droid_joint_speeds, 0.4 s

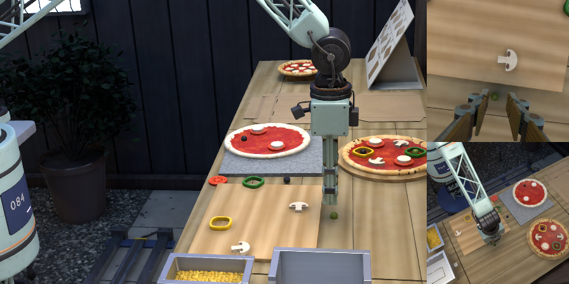R joints -3 54 86 1 41 3, 914 57 69, -1 1 -100, 0 100 1, 34. Torso joints 164. Camera 973 -1309 780, -22 90 -39, 98 20 -8

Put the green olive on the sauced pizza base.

[0.02, 0.05, -0.02, 0.00, -0.03, -0.02, 0.81, 0.000]
